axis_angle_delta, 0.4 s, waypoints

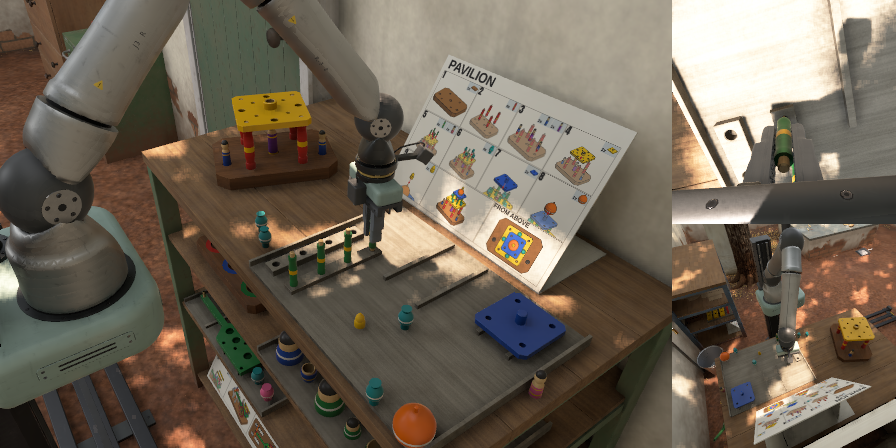R 515 -99 917, 0 0 -100, -17 -98 0, 13. Base. Camera -2 -743 1533, 46 67 -59, 83 -56 0

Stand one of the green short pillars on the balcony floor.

position: 0.3 0.9 7.8; rotation: 0.00 -0.20 -0.98 0.5; gripper: 0.9
base: 0.0 0.0 0.0
